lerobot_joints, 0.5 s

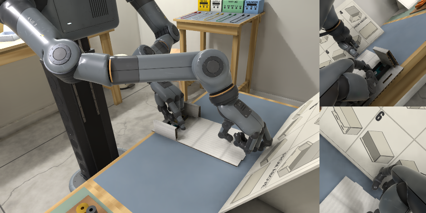R joints 53 9 -44 54 23 -65 42, 714 -16 15, -11 -1 -99, 99 8 -11, 26, tips 17 16 108, 27 74 109, 6 44 75, -13 40 66. L joints 20 30 -66 112 -16 -69 71, 484 -8 -4, 22 -4 -97, -96 16 -22, 0, tips 35 -77 95, 30 -113 119, 6 -40 64, -13 -37 60. Torso joints 691. Base. Camera 884 -459 418, -60 61 -52, 74 66 -8
{"right_j1.pos": 53.4, "right_j2.pos": 9.2, "right_j3.pos": -44.3, "right_j4.pos": 54.5, "right_j5.pos": 23.4, "right_j6.pos": -64.6, "right_j7.pos": 41.9, "right_grip.pos": 27, "right_thumb_x.pos": 17.1, "right_thumb_y.pos": 16.4, "right_thumb_z.pos": 108.3, "right_index_x.pos": 26.5, "right_index_y.pos": 74.4, "right_index_z.pos": 108.6, "right_middle_x.pos": 5.6, "right_middle_y.pos": 44.0, "right_middle_z.pos": 74.7, "right_ring_x.pos": -13.1, "right_ring_y.pos": 40.2, "right_ring_z.pos": 66.4, "left_j1.pos": 19.7, "left_j2.pos": 30.5, "left_j3.pos": -65.6, "left_j4.pos": 111.6, "left_j5.pos": -16.5, "left_j6.pos": -69.4, "left_j7.pos": 71.4, "left_grip.pos": 0, "left_thumb_x.pos": 34.9, "left_thumb_y.pos": -77.2, "left_thumb_z.pos": 94.7, "left_index_x.pos": 29.8, "left_index_y.pos": -112.7, "left_index_z.pos": 119.4, "left_middle_x.pos": 5.6, "left_middle_y.pos": -40.4, "left_middle_z.pos": 64.5, "left_ring_x.pos": -13.0, "left_ring_y.pos": -37.4, "left_ring_z.pos": 59.6, "t1.pos": 690.5, "forward.pos": 0.0, "left.pos": 0.0, "turn_left.pos": 0.0}

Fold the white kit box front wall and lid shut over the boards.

{"right_j1.pos": 51.9, "right_j2.pos": 9.2, "right_j3.pos": -44.6, "right_j4.pos": 54.8, "right_j5.pos": 22.0, "right_j6.pos": -63.9, "right_j7.pos": 43.3, "right_grip.pos": 28, "right_thumb_x.pos": 17.2, "right_thumb_y.pos": 16.7, "right_thumb_z.pos": 108.2, "right_index_x.pos": 26.5, "right_index_y.pos": 75.6, "right_index_z.pos": 108.8, "right_middle_x.pos": 5.6, "right_middle_y.pos": 44.3, "right_middle_z.pos": 74.3, "right_ring_x.pos": -13.1, "right_ring_y.pos": 40.2, "right_ring_z.pos": 66.8, "left_j1.pos": 19.8, "left_j2.pos": 30.3, "left_j3.pos": -65.7, "left_j4.pos": 111.0, "left_j5.pos": -15.7, "left_j6.pos": -69.5, "left_j7.pos": 71.1, "left_grip.pos": 0, "left_thumb_x.pos": 34.9, "left_thumb_y.pos": -77.3, "left_thumb_z.pos": 94.7, "left_index_x.pos": 28.8, "left_index_y.pos": -103.9, "left_index_z.pos": 123.4, "left_middle_x.pos": 5.6, "left_middle_y.pos": -39.8, "left_middle_z.pos": 64.9, "left_ring_x.pos": -13.2, "left_ring_y.pos": -37.2, "left_ring_z.pos": 60.3, "t1.pos": 690.1, "forward.pos": 0.0, "left.pos": 0.0, "turn_left.pos": 0.0}
